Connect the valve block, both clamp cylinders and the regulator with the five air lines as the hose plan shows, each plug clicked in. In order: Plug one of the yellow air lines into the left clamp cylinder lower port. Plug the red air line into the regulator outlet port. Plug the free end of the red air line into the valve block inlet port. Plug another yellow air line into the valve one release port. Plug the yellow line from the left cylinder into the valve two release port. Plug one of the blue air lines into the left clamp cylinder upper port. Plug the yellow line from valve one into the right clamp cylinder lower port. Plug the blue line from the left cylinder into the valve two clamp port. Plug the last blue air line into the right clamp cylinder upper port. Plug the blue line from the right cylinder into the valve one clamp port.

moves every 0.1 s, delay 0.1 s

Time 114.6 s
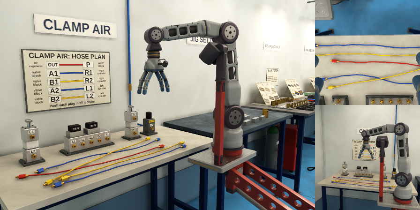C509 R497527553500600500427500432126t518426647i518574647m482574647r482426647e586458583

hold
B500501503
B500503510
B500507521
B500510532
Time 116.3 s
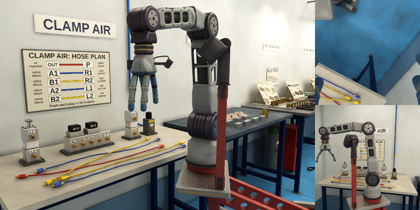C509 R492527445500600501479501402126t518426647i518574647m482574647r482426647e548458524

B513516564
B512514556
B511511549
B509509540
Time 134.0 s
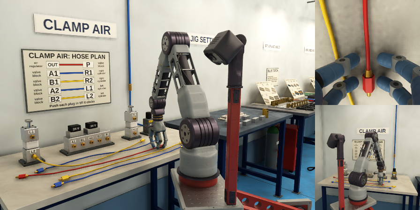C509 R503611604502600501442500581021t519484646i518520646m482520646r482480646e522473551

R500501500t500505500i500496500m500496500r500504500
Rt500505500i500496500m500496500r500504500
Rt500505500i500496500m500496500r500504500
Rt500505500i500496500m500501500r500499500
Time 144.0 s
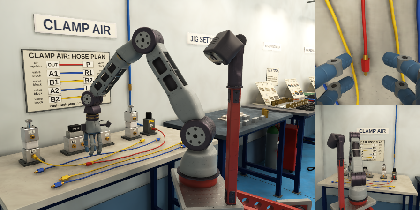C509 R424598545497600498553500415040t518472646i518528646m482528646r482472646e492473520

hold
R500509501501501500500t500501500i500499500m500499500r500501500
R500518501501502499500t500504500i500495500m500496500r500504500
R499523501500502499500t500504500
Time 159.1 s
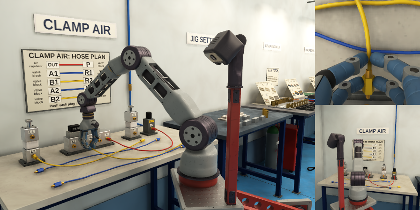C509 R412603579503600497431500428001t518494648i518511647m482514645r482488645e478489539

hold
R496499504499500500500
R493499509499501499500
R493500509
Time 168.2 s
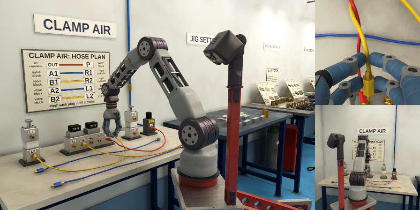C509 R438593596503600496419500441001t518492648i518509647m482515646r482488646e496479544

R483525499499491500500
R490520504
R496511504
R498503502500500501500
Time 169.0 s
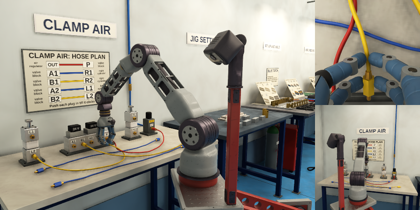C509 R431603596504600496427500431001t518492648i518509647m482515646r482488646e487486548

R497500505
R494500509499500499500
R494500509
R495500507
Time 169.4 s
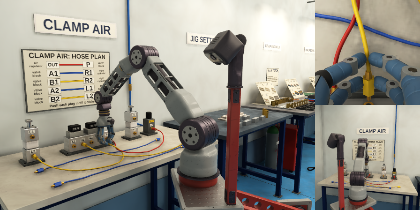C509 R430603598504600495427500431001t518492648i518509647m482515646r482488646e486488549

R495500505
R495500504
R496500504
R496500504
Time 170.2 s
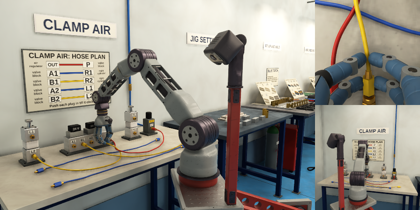C509 R427603602505600494427500431001t518492648i518509647m482515646r482488646e484492552

R493499507
R492500508
hold
hold
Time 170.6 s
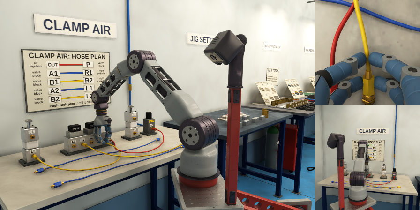C509 R426603603505600494427500431001t518492648i518509647m482515646r482488645e483493553

R497499503
R499499500
R501500499
R502500499
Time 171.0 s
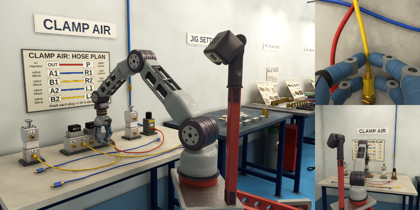C509 R426603603505600495427500431001t518492648i518509647m482515646r482488646e483492552

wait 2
Rt500532478i500457467m500458472r500540472
R500500500t500513490i500478486m500477488r500521488
Rt500490498i500507498m500503499r500495499
Rt500481500i500519500m500513501r500485501
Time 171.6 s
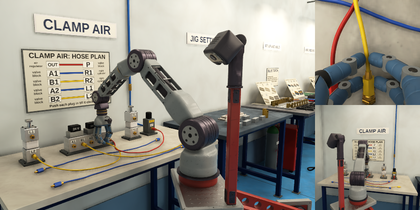C509 R426603603504600495427500431003t518490646i518509646m482515646r482487645e484492552

Rt500479501i500522501m500515502r500484502
Rt500487500i500516501m500513501r500486501
Rt500497500i500506500m500505500r500495500
Ri500501500m500500499
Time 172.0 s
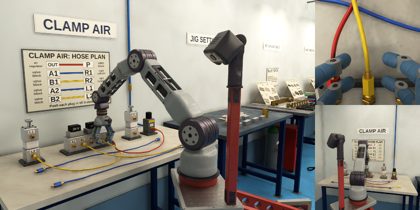C509 R426603603504600495427500431042t518471646i518529646m482529647r482473646e484492552

R501498499i500499500m500498500
R502489497r500499501
R503478493500499500500
R502468481500494500500
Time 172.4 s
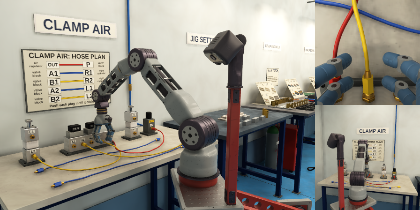C509 R426600602505600495427500431040t518472647i518528646m482528646r482471647e484491551

R499463467501488500500r500501500
R494472449501480501500
R489487434501474501500
R487496427501471501500
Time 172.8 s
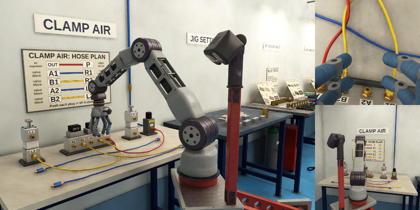C509 R425587584504600497445500417040t518472647i518528646m482527646r482472647e489481540

R486498427500469502500
R486500427500469502500
R486500427500470502500
R486500427499470502500
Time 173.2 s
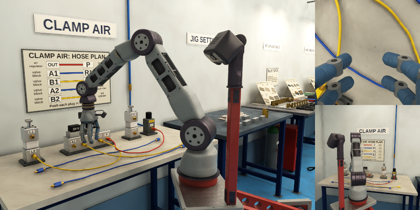C509 R419587552502600500488501401040t518472647i518528646m482527646r482472647e491474523

R486500428499469502500
R486500427499469502500
R486500428499470502500
R487502432498472502500
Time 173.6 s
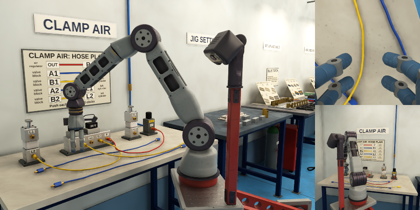C509 R412586521499600501534501406040t518472647i518528646m482527646r482472647e491472510

R488505438498474502500
R491513451498479501500
R493521464499485501500
R496524480499492501500
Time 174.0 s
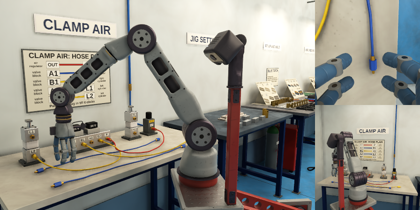C509 R408590496498600498565500424040t518472647i518528646m482527646r482472647e487473500

R498522492
R499514499499499500500
R500505500
hold
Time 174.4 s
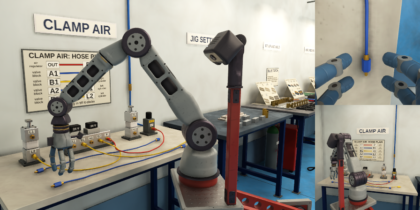C509 R407598493498600498569500428040t518472647i518528646m482527646r482472647e482477497

hold
R500508501500502500500t500502500i500499500m500499500r500502500
R499517501501503499500t500505500i500495500m500495500r500506500
R499523500501503499500t500505500
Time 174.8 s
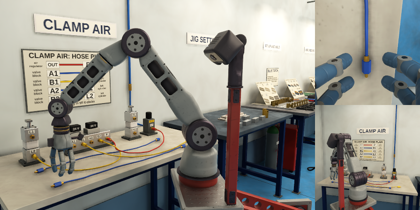C509 R407600493498600498568500426039t518473647i518528646m482527646r482473647e482477497

R500524500501503500500t500505500i500496500m500495500r500506500
R500521500t500505500i500496500m500495500r500506500
R499515500t500505500i500496500m500495500r500506500
R500509500t500505500i500496500m500495500r500506500
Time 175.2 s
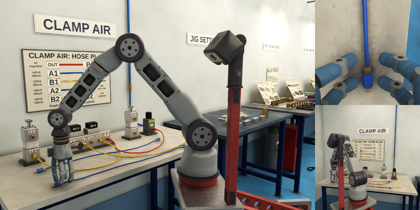C509 R407610493498600499565500424026t518480647i518522646m482521646r482480647e476481497

R500505500t500505500i500496500m500495500r500506500
R500502500t500505500i500496500m500495500r500506500
Rt500505500i500496500m500495500r500506500
Rt500505500i500496500m500501500r500501499
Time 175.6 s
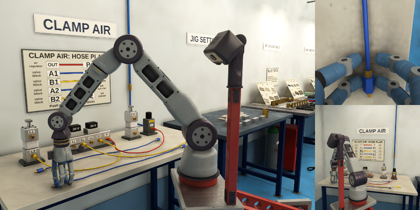C509 R407612493498600499565500424016t518486647i518518646m482517647r482485647e475483497

Rt500505500i500496500m500500499r500500499
Rt500505500i500496500m500500499
Rt500505500i500496500
Rt500505500i500496500
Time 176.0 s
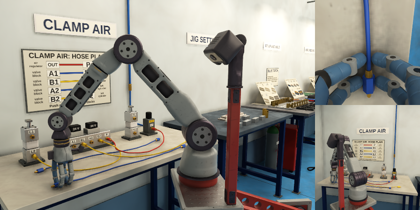C509 R407612493498600499565500424005t518492647i518513646m482518647r482485647e475482497

Rt500506500i500495500
Rt500506499i500494500
Rt500504499i500493499
Rt500510495i500488495m500491497r500510496
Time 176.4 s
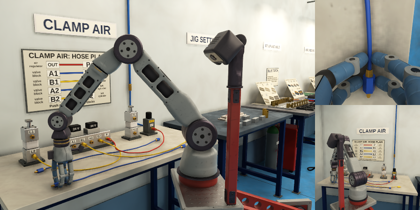C509 R407611493498600499565501424003t518494648i518513648m482518647r482485647e475482497

Rt500523487i500470483m500472487r500528486
Rt500534477i500456468m500458473r500542472
Rt500537473i500452462m500454468r500544467
hold
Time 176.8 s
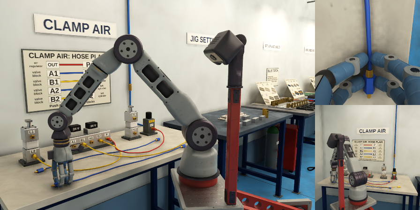C509 R407612493498600499565501424002t518494648i518512647m482516646r482489646e475482497

Ri500453463m500455469
hold
R500499500
R500493500
R500484500
R499471501500502500500
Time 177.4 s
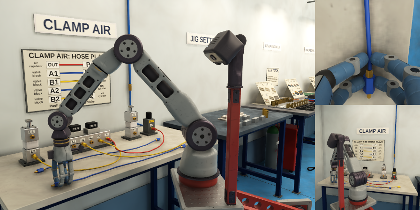C509 R407611493498600499565500424001t518494648i518512647m482515646r482489646e475482497

R496461504500505499500
R487456513500514499500
R477459523500525499500
R471470530500533499500
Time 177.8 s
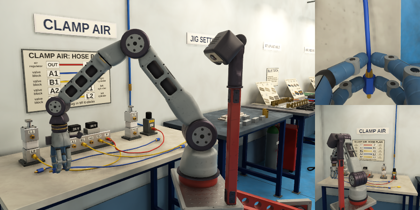C509 R404595496499600499557500418001t518494648i518512647m482515646r482489646e481477498

R469482532500537498500
R467488533500538498500
R467490533500537498500
R467491533500537499500
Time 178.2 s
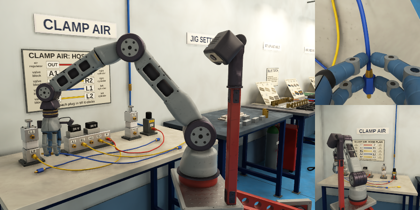C509 R391585509501600500507500400001t518494648i518512647m482515646r482489646e475482504

R468491533500537499500
R469491531500535499500
R471493529500531499500
R474495527500525500500
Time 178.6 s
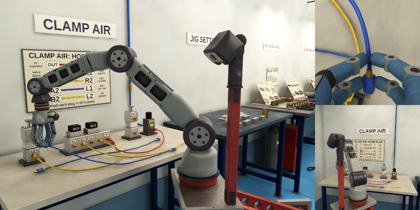C509 R377581523503600499454500411001t518494648i518512647m482515646r482489646e465492511

R477497525499520500500
R481499520499512500500
R486502515500506500500
R493502507
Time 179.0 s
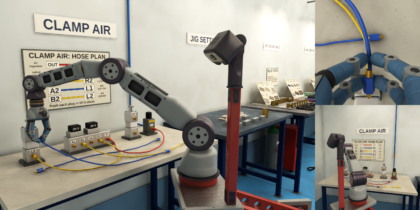C509 R367579534503600497430500429001t518494648i518512647m482515646r482489646e457504517

R498501502
hold
hold
hold
R495499504
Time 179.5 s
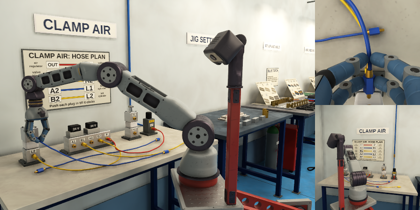C509 R365579536502600497428500430001t518494648i518512647m482515646r482489646e455506518

R491499508500500499500
R492500509
R494500507
R495500506
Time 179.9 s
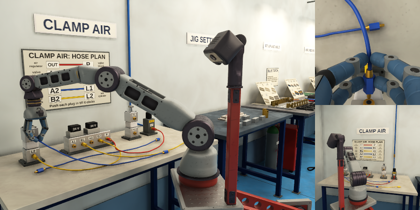C509 R362579539503600497428500430001t518494648i518512647m482515646r482489646e452511520

R495501504
R497500504
R496501504
R496500505
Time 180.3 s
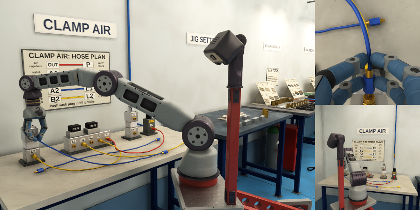C509 R361579541504600497428500430001t518494648i518512647m482515646r482489646e450515521

R495499506
R495499506
R495500506
R494499507
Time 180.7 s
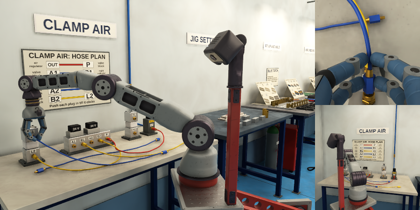C509 R359579542504600497429501430001t518494648i518512647m482515646r482489646e448519522

R494500508
R496500506m500456469
hold
R496499505
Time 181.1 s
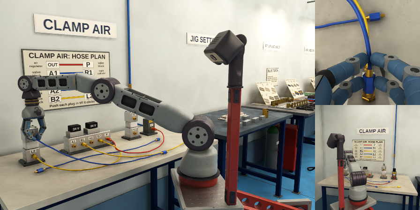C509 R358579543504600497429501430001t518494648i518512647m482515646r482488646e447523523

hold
hold
R498499503
R500499501
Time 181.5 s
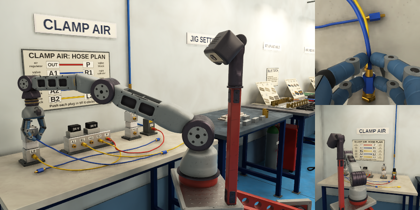C509 R358579543504600497429501430001t518494648i518512647m482515646r482488646e447524523

R502499500
R502499500
R502499500
hold
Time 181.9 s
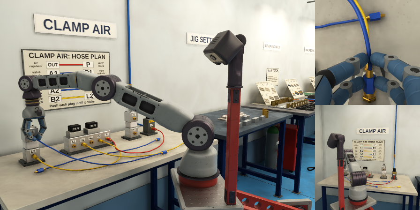C509 R359579543503600497428500430001t518494648i518512647m482516646r482489645e448520522

hold
R501499500t500536474i500454464m500456470r500542469
R500499501t500524483i500465477m500466480r500531480
Rt500499495i500492493m500490495r500506495
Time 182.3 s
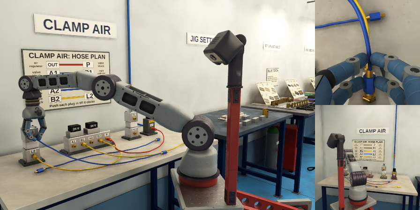C509 R359579543503600497429500430001t518494648i518512647m482516646r482489646e448520522

Rt500481499i500513500m500510501r500486501
Rt500478500i500518500m500513501r500483501
Rt500480501i500520501m500514501r500482501
Rt500492500i500510501m500507501r500491501
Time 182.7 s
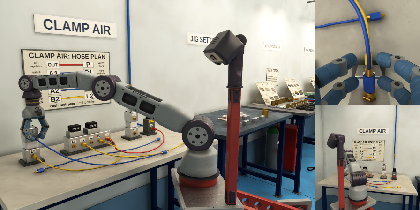C509 R359579543503600497428500430032t518475647i518523646m482524646r482476646e448520522

Rt500499500i500503500m500502500r500498500
Ri500499500m500499500
R501499499t500501500i500499500r500502500
R504491498
R509481497500501500500
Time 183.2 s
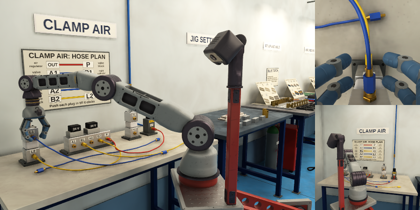C509 R359579543503600497428500430041t518471647i518528646m482528647r482471646e449519522

R522475503500504500500
R536475510500508500500
R549482520500511501500
R557494526500513501500
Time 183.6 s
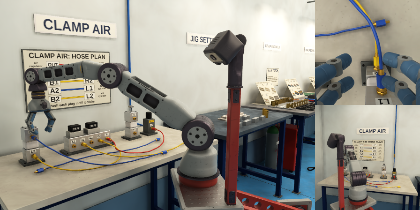C509 R368570544503600497424500435041t518472646i518528646m482528647r482472646e458504522

R562499529500514500500
R564500529501514499500
R564500530501514500500
R564500531501515500500
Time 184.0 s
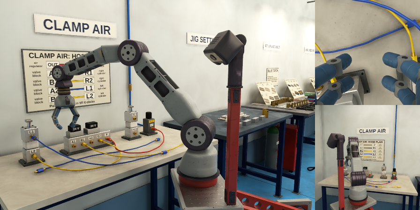C509 R394568556501600497413500452041t518472646i518528646m482528647r482472646e479482525

R564501531501515499500
R564501530501514499500
R564500531501514500500
R564500531501514500500
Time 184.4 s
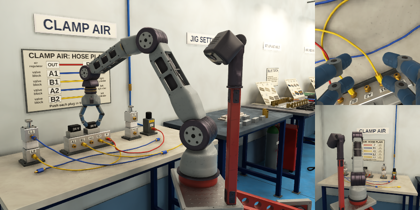C509 R423569569500600498404499472041t518472646i518528646m482528647r482472646e498471526

R564500530501514499500
R563500530501515499500
R563500531501515499500
R564501531501514499500
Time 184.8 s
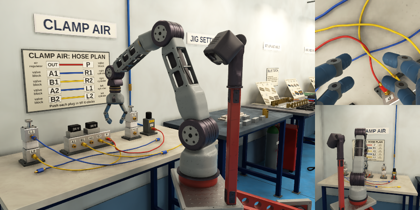C509 R451569582499600499400499494041t518472646i518528646m482528647r482472646e514465526

R564501531501514499500
R564500531501514499500
R564500531501515499500
R564501531501515499500
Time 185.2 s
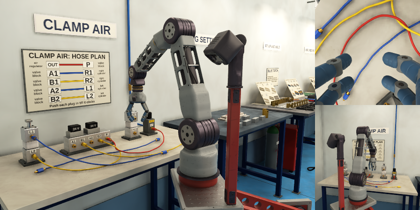C509 R479569595499600500401499515041t518472646i518528646m482528647r482472646e526462526

R563500531501514499500
R563500531501514498500
R564501531501515498500
R564501531501514499500
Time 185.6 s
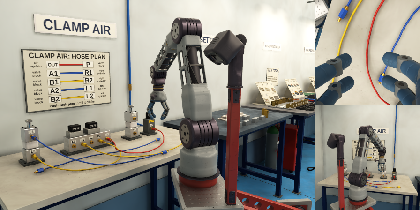C509 R507569608500600501407499537041t518472646i518528646m482528647r482472646e533462529

R563506531501514499500
R559514530501514498500
R544529523501510498500
R527544514501506499500
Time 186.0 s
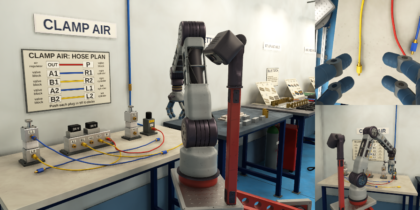C509 R534572621501600502417500556041t518472646i518528646m482528647r482472646e540464537

R512548507
R503543503
R499534501
R499525500
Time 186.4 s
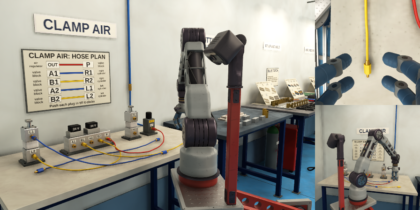C509 R541591625502600502420500560041t518472646i518528646m482528647r482472646e541469549

R500514500
hold
hold
hold
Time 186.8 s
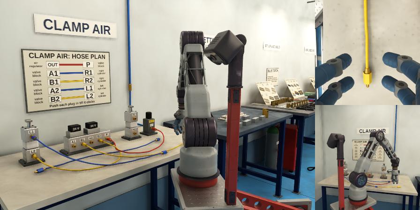C509 R541598625502600503420500560041t518472646i518528646m482528647r482472646e541472553

R505506507501501500500t500503500i500497500m500497500r500503500
R511513513501501499500t500505500i500496500m500495500r500505500
R511519513i500496500m500495500
R508520509t500505500i500496500m500495500r500505500
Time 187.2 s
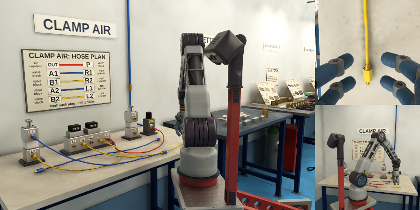C509 R544602628503600503421500561034t518475646i518526646m482525647r482475646e542473557

R504521505t500505500i500496500m500495500r500505500
R501519501t500505500i500496500m500495500
R500514500t500505500i500496500m500495500r500505500
R500508500t500505500i500496500m500495500r500505500
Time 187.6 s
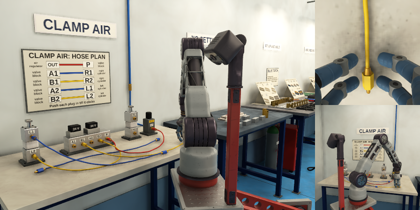C509 R545610630503600503421500561024t518481646i518521646m482519647r482481646e543478563

R500504500t500504500i500496500m500495500
Rt500504500i500496500m500495500r500505500
Rt500504500i500496500m500500499r500499500
Rt500504500i500496500m500500499r500499500
